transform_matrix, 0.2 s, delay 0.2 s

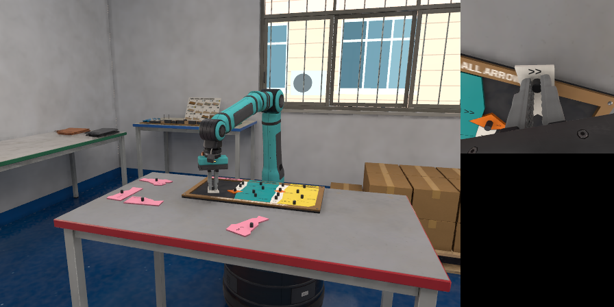R 654 -126 67, 0 0 -100, 50 -87 1, 10. Base. Camera 1852 340 477, -93 -31 -21, -31 95 0
matrix: 0.869 0.496 0.004 0.654 0.496 -0.869 -0.005 -0.126 0.001 0.006 -1.000 0.067; gripper: 0.010
base: 0.000 0.000 0.000

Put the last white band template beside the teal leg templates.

matrix: 0.977 0.215 -0.004 0.601 0.215 -0.977 0.003 -0.077 -0.003 -0.004 -1.000 0.055; gripper: 0.000
